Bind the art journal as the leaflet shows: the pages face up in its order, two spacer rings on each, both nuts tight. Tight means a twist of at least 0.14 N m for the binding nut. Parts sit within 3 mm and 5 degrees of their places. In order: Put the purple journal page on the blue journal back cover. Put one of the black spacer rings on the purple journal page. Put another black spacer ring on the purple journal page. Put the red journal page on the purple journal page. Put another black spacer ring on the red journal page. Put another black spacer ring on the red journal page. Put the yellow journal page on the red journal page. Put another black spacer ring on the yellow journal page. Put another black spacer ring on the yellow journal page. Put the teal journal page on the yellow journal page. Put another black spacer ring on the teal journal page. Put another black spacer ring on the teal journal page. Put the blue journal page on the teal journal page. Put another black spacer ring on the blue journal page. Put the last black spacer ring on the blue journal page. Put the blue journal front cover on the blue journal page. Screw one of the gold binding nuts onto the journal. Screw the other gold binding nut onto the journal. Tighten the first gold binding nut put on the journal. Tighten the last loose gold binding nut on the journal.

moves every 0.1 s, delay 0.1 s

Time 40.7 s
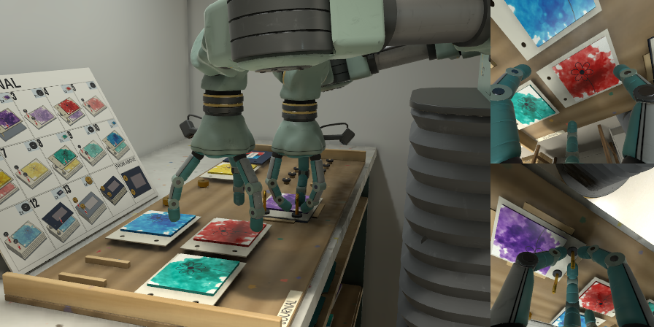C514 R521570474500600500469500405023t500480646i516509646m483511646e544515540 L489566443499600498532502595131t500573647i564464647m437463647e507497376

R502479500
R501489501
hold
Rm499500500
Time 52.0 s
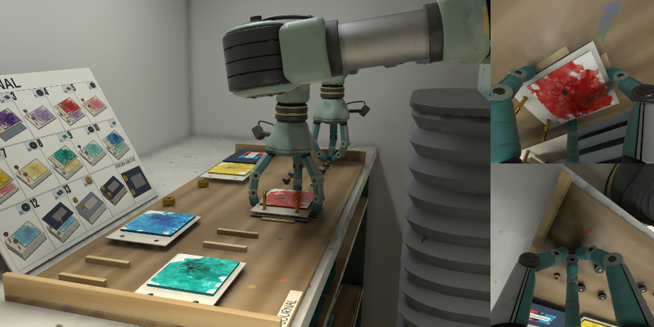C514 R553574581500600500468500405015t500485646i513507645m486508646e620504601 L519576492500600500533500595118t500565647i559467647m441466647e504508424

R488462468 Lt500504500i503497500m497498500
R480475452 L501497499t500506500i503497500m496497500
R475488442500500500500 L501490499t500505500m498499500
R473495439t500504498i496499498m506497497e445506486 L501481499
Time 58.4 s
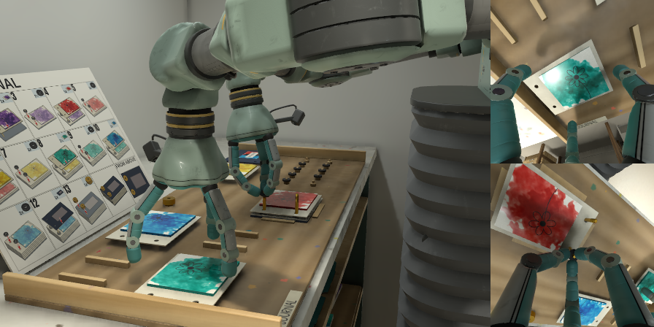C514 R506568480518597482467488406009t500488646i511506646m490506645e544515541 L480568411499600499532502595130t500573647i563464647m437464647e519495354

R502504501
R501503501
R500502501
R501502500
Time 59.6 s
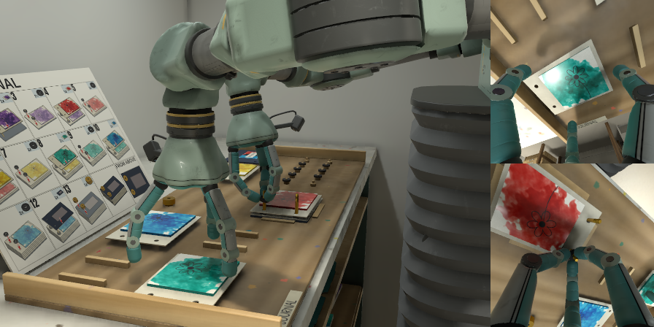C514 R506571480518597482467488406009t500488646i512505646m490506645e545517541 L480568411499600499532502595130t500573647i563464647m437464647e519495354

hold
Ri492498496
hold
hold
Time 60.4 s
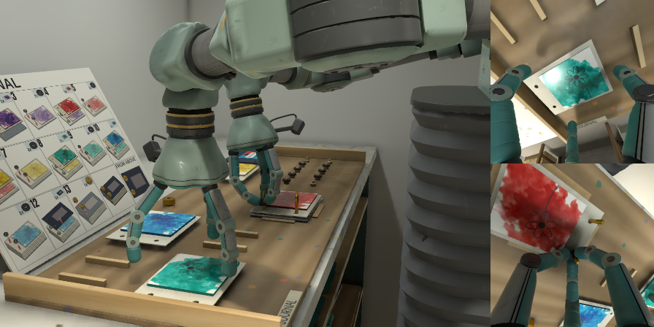C514 R506572480518597482467488406011t500487646i513505646m489507645e545518541 L480568411499600499532502595130t500573647i563464647m437464647e519496354

Rt500496500i503502500m496502500
Rt500492500i507505500m492504500
Rt500487501i511508501m489506501
Rm490506501
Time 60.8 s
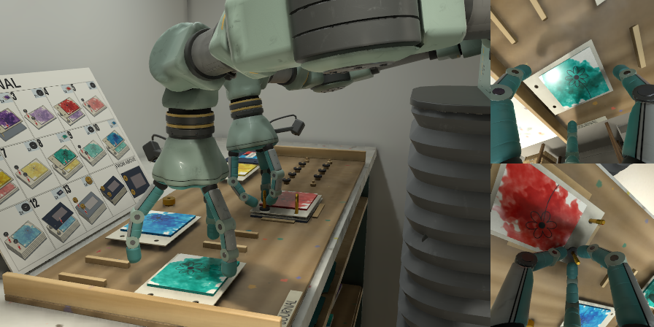C514 R506573480518597482467488406027t500478646i520510646m482510645e545518541 L480568411499600499532502595130t500573647i563464647m437464647e519495354

Rt500493501
Rt500495501i502502500
Rt500496501
Rt500496501
Rt500496501
Rt500496501
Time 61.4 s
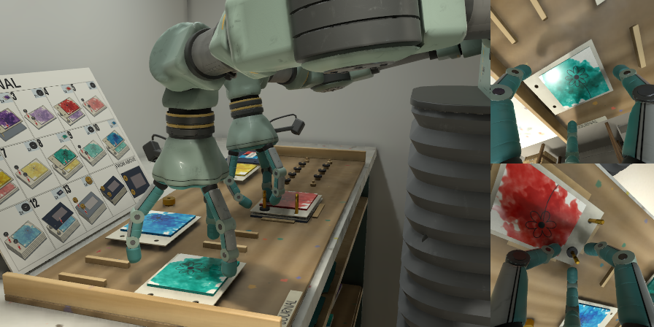C514 R506572480518597482467489406041t500472646i525514647m475514646e545518541 L480568411499600499532502595130t500573647i563464647m437464647e519495354

R502495500
R502487500
R503477506t500499500
R506469517t500502500
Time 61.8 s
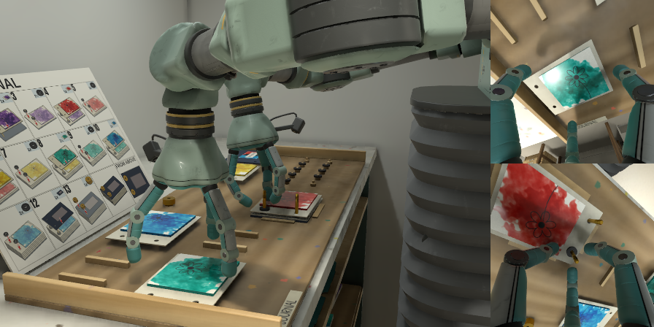C514 R506570480518597482467489406044t500469647i525514647m475514646e545516542 L480568411500600499532502595130t500573647i563464647m437464647e519495354

R510471531500500501500
R514482544502500502500
R517492553503500504500
R518498556505500505500
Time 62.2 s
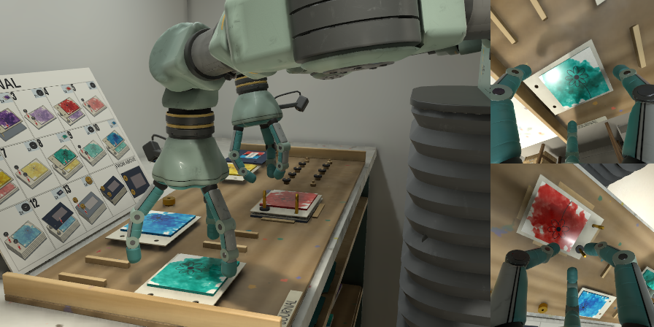C514 R509562491516597483467489406042t500471647i525514647m475514646e550511555 L480568411499600499532502595130t500573647i563464647m437464647e519495354

R518499556506500505500
R518499556507500505500
R518499557507500506500
R518498558506500506500
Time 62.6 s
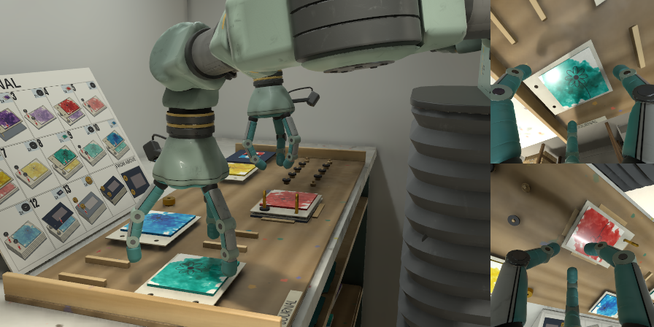C514 R515562512509599490468494405042t500471647i525514647m475514646e560508570 L480568411499600499532502595130t500573647i563464647m437464647e519496354

R517503554506500506500
R515513547506500505500
R511521533505500504500
R507523518504500503500
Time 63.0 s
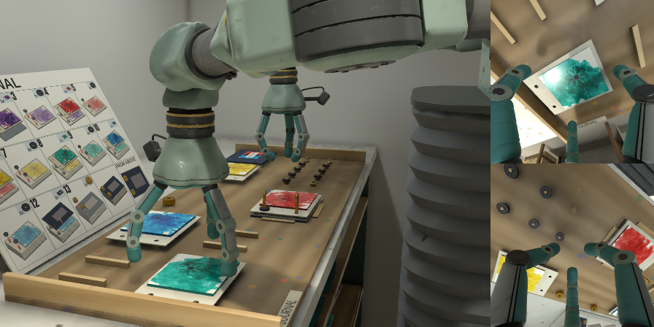C514 R521565531502600498468498405042t500471647i525514647m475514646e572508581 L480568411499600499532502595130t500573647i563464647m437464647e519496354

R503517506
R501509501
hold
R501499500
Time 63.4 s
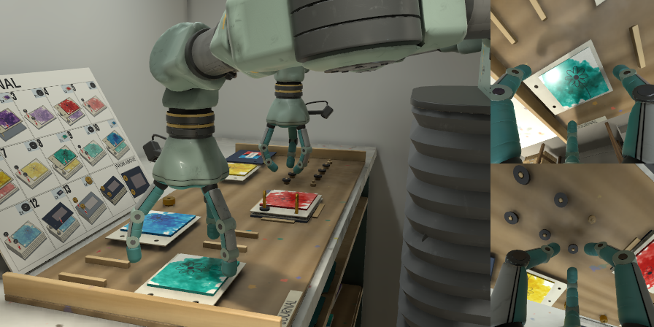C514 R521571534500600500468500405042t500471647i525514647m475514646e573510582 L480568411500600499532502595130t500573647i563464647m437464647e519496354

hold
hold
R501506500
R501513500
R502518500
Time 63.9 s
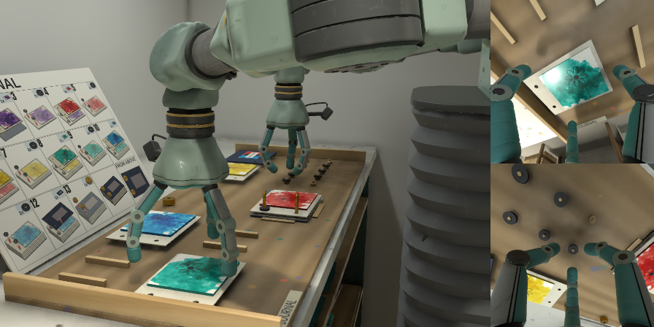C514 R521573534500600500468500405042t500471647i525514647m475514646e573512581 L480568411499600499532502595130t500573647i563464647m437464647e519496354

R502516500
R501510500
hold
hold
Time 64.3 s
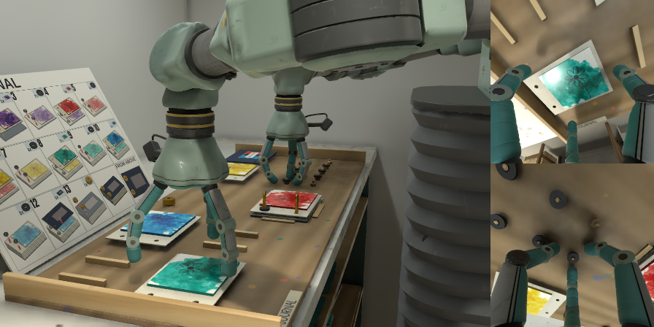C514 R522577534500600500468500405042t500471647i525514647m475514646e574514581 L480568411499600499532502595130t500573647i563464647m437464647e519496354

hold
Rt500504499i498499500m501499500
Rt500512499i490495500m509495500
R501500500t500513500i490494500
R501500500t500511500i489494500m510494500
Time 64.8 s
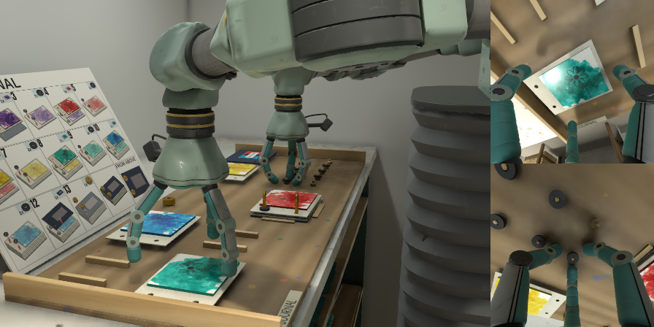C514 R522577533500600500468500405027t500480646i519511647m481511646e574514581 L480568411499600499532502595130t500573647i563464647m437464647e519496354

Rt500501499i496498498m503498499
Rt500505497i492495496m507496497
Rt500506498i492495497m507496497
hold
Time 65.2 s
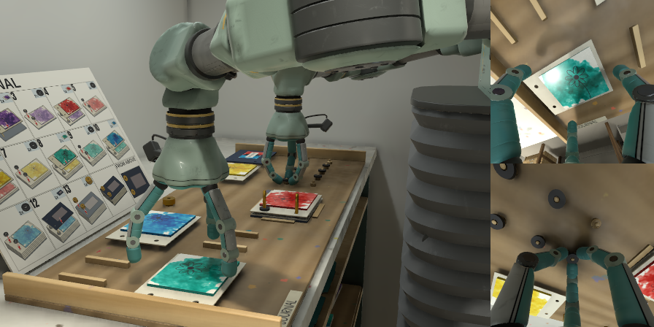C514 R521578534500600500468500405014t500485645i513507645m487508645e574515581 L480568411500600499532502595130t500573647i563464647m437464647e519496354

Rt500504499i494497498
R502497500
R502491500
R501481499
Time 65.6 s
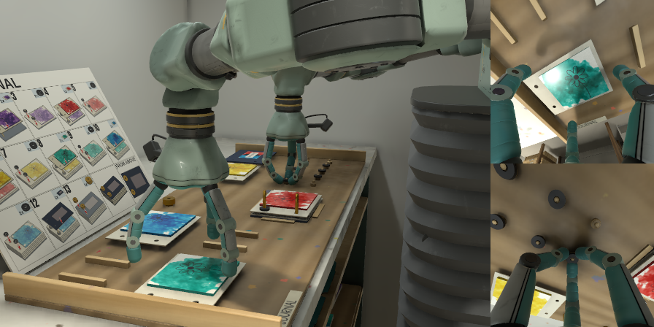C514 R522577533500600500468500405014t500486646i513507646m486508646e574514581 L480568411499600499532502595130t500573647i563464647m437464647e519496354

R501467494
R501459486
R501463469
R501474453
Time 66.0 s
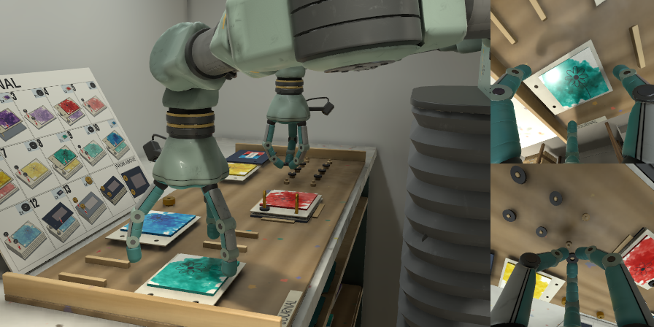C514 R522564529499600500468500405014t500486646i513507646m486508646e570507580 L480568411499600498532502595130t500573647i563464647m437464647e519496354

R501487441
R501494437
R501498436
R502499437i494499497m506496497
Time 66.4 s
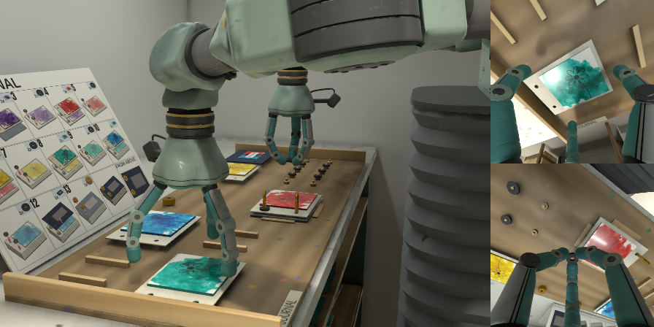C514 R521561507500600501468501405014t500486646i513507646m486508646e557508567 L480568411500600499532502595130t500573647i563464647m437464647e519496354

R502499437
R502499438499500500500
R501502442
R501505449
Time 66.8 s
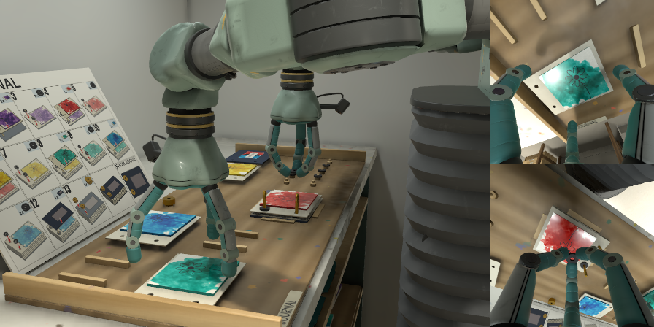C514 R521562484500600500468500405014t500486646i512508646m486508646e546510549 L480568411499600499532502595130t500573647i563464647m437464647e519496354

R502510464
R502511479
R501508492
hold
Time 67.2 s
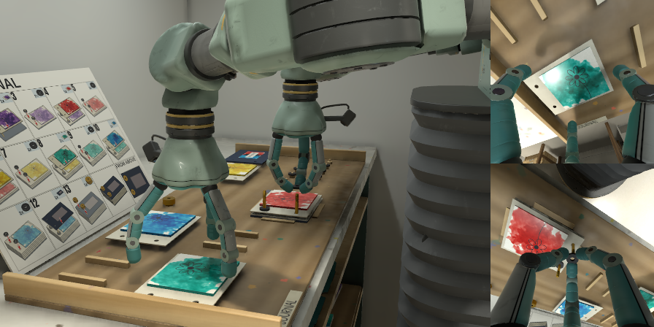C514 R521566474500600500468500405014t500486646i512508646m486508646e543513540 L480568411499600499532502595130t500573647i563464647m437464647e518495354

hold
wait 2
R502501501
R502503502
R502503502
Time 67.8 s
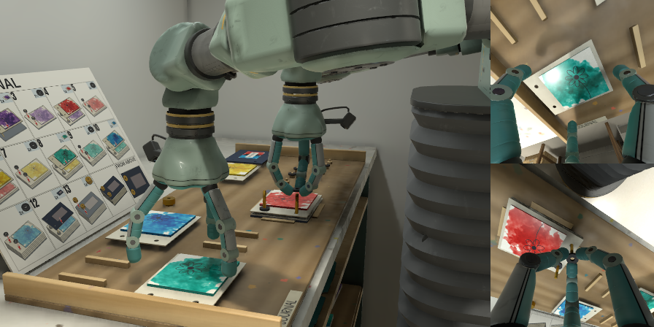C514 R521566474500600500468500405014t500486646i512508646m486508646e544514540 L480568411499600499532502595130t500573647i563464647m437464647e519495354

R501502501
R501501500m507498497
hold
R502500500
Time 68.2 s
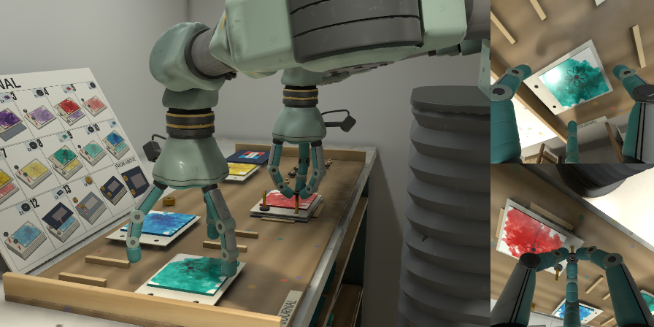C514 R521567474500600500468500405014t500486646i512508646m486508646e544514540 L480568411499600499532502595130t500573647i563464647m437464647e519495354

R502500501
R502501501
R501500501
hold
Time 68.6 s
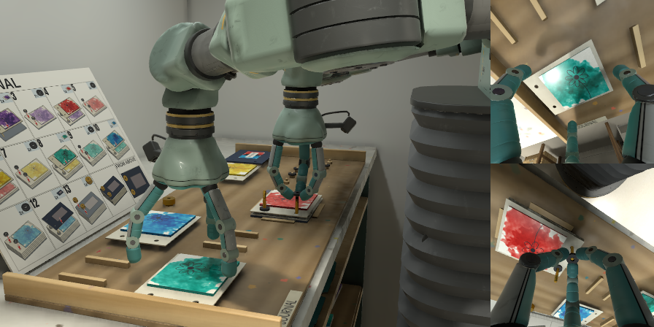C514 R522568474500600500468500405014t500486646i512508646m486509646e544515541 L480568411499600499532502595130t500573647i563464647m437464647e519495354

hold
R501499500
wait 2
R501503501
R501507501
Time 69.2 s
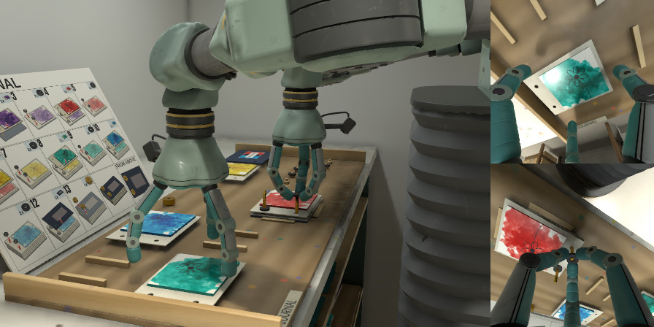C514 R521568474500600500468500405014t500486646i512508646m486509646e544515540 L480568411499600499532502595130t500573647i563464647m437464647e519495354

R501507501m506496497
R500504501
R501501500
R502500500
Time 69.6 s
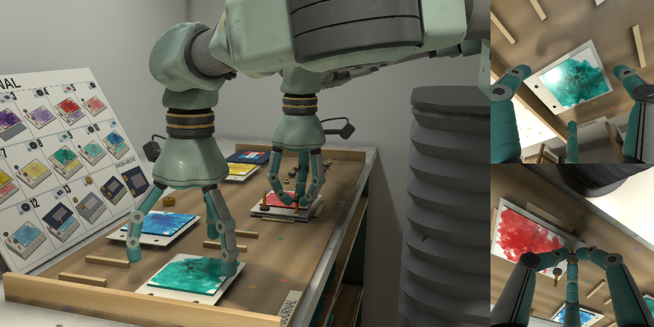C514 R521571474500600500468500405014t500486646i512508646m486508646e544516540 L480568411499600499532502595130t500573647i563464647m437464647e519495354

R503500500
R502500502
R501500501
R500501500
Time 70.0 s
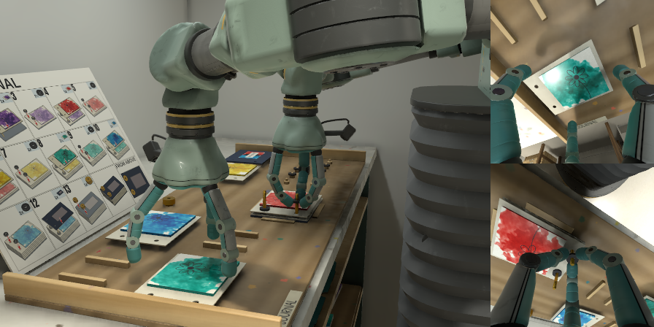C514 R521571474500600500468500405014t500486646i512508646m486508646e545517541 L480568411499600499532502595130t500573647i563464647m437464647e519495354

R501505499
R502508500
R502507501
hold
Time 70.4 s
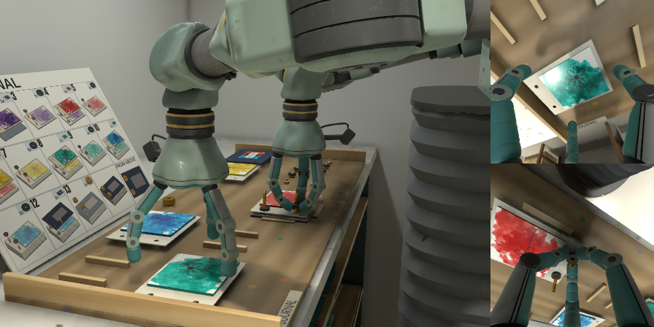C514 R521574474500600500468500405014t500486646i512507646m486508646e545518540 L480568411499600499532502595130t500573647i563464647m437464647e519495354

hold
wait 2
Rt500502499i497500499m504498498
Rt500501500i499500500m501500500
R501498501t500499500i501501500m499501500
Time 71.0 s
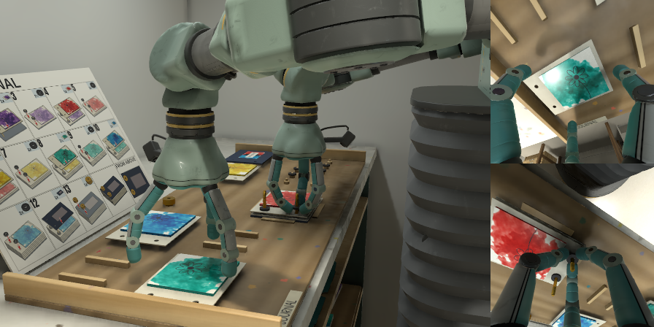C514 R521574474500600500468500405015t500486646i513508646m485509646e545519540 L480568411499600499532502595130t500573647i563464647m437464647e519495354

Rt500497500i502501500m498501500
Rt500496500i503502500m497501500
Rt500492500i507503500m494503500
Rt500481500i514507500m487507500
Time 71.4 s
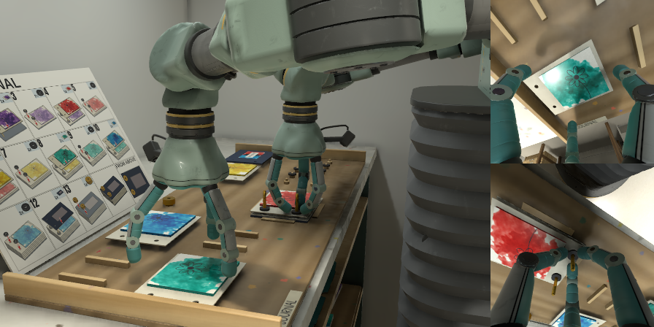C514 R521574474500600500468500405022t500483645i516510646m482510646e545518540 L480568411499600499532502595130t500573647i563464647m437464647e519495354

Rt500471500i520511500m481511500
Rt500463499i524514501m477513500
Rt500468499i525514501m476514500
Rt500467498i525514500m475514500
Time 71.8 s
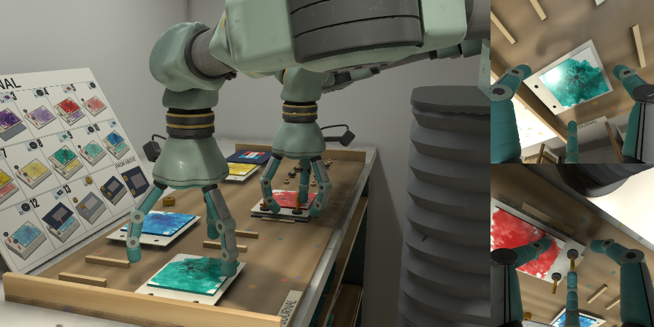C514 R521574474500600500468500405085t500444645i541524647m459524647e545518540 L480568411499600499532502595130t500573647i563464647m437464647e519495354

Rt500480500i522513499m478513499
Rt500492501i515509499m485509499
Rt500499502
hold
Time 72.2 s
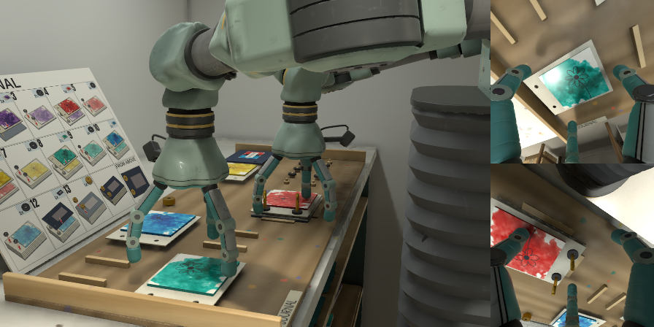C514 R521574474500600500468500405131t500425646i563536647m437536646e545518540 L480568411499600499532502595130t500573647i563464647m437464647e519495354

Rt500501501
hold
Rt500502500
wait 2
R502497500
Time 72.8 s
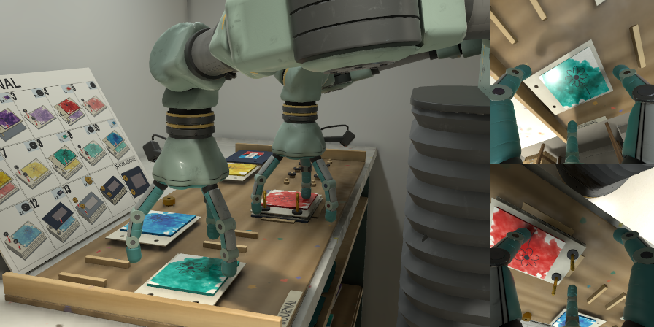C514 R521574474500600500468500405131t500426646i563537647m436537646e545518540 L480568411499600499532502595130t500573647i563464647m437464647e519495354

R502494500
R502490500
R501485501
R500480502
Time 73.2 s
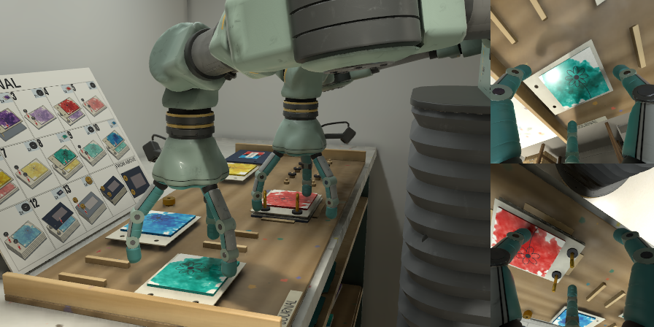C514 R522571474500600500468500405131t500427646i563537647m436537646e544517540 L480568411499600499532502595130t500573647i563464647m437464647e519495354

R498475505
R496475511
R493480520
R491487527500499500500
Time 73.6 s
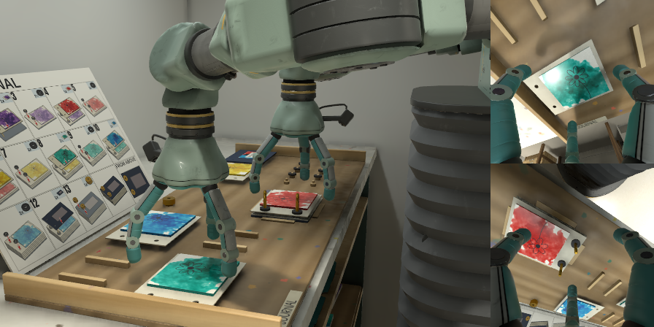C514 R520563477500600500468500405131t500427646i563537647m436537646e544511543 L480568411499600499532502595130t500573647i563464647m437464647e519495354

R489493531500495500500
R488496532500489500500
R488498532500482500500
R488499532500474500500e509492520
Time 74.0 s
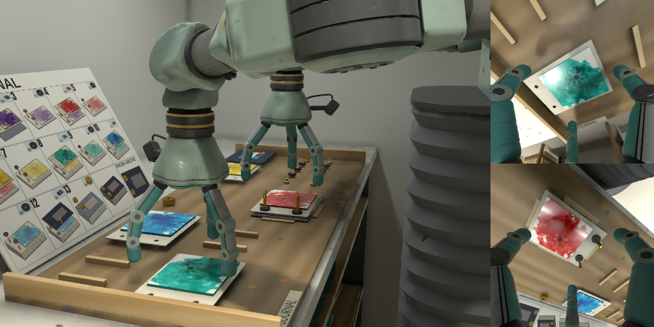C514 R515562489500600500480500402131t500427646i563537647m436537646e547507551 L480568411499600499532502595130t500573647i563464647m437464647e519495354

R488499532500465500500
R488499532500459500500
R488498532500455501500
R488498532500453501500
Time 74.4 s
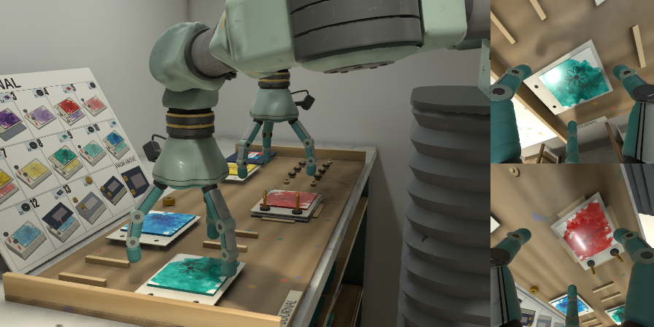C514 R511562500500600500527500404131t500427646i563537647m436537646e550502558 L480568411499600499532502595130t500573647i563464647m437464647e519495354

R488498532500452500500
R488499533500452500500
R488499532500453500500
R488499532500453500500
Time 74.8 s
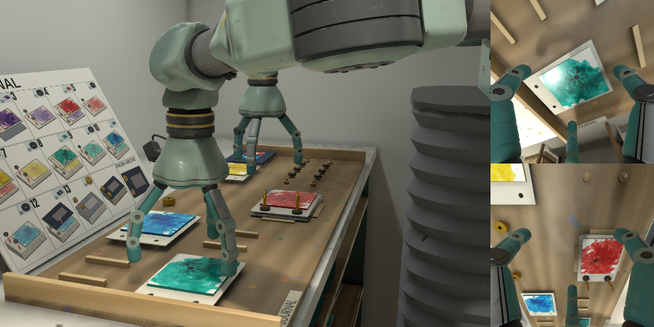C514 R506562512500600500577499436131t500427646i563537647m436537646e553496563 L480568411499600499532502595130t500573647i563464647m437464647e519495354

R488499531500452500500
R488499532500452500500
R488499533500452500500
R488498533500452500500
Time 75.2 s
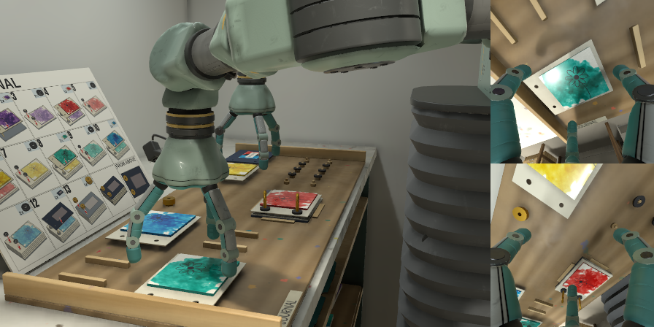C514 R501562523501600500599499490131t500427646i563537647m436537646e555492566 L480568411499600499532502595130t500573647i563464647m437464647e519496354

R488498532500452500500
R488499532500453500500
R488499531500453501500
R489499531500453500500
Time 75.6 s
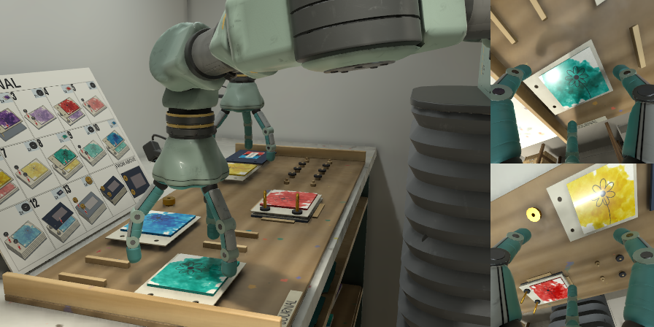C514 R496562535501600500588499547131t500427646i563537647m436537646e556489567 L480568411499600499532502595130t500573647i563464647m437464647e519495354

R489498531500453500500
R489500530500456500500
R490505528500462501500
R492510523500470501500
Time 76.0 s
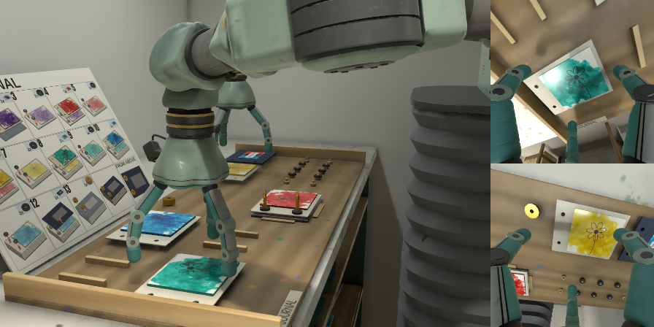C514 R491562545501600501551499586131t500427646i563537647m436537646e557488567 L480568411499600499532502595130t500573647i563464647m437464647e519495353

R495514516500479500500
R497514509500487500500
R499511503
R501507501
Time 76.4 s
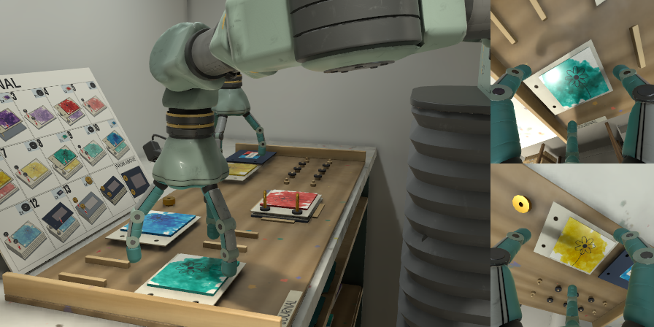C514 R489568550501600501532499595131t500427646i563537647m436537646e556491567 L480568411499600499532502595130t500573647i563464647m437464647e519496353

R502503500
hold
hold
hold
R501503501
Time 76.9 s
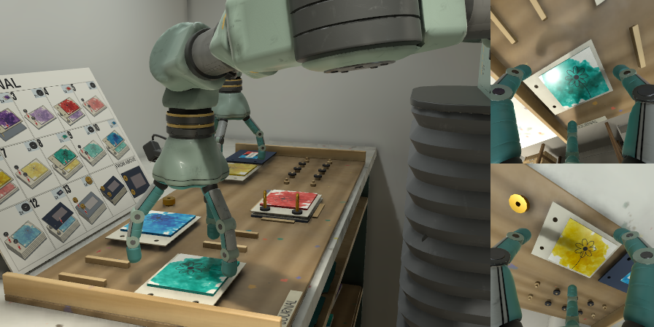C514 R490569550501600501532499595131t500427646i563537647m436537646e556491567 L480568411499600499532502595130t500573647i563464647m437464647e519495353

R501508501
R502514500
R502518500
R502517500
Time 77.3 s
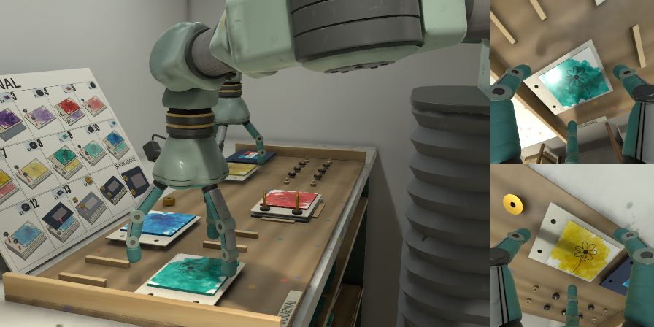C514 R490573550501600501532499595131t500427646i563537647m436537646e555494566 L480568411499600499532502595130t500573647i563464647m437464647e519495353

R502512500
R502506500
hold
hold
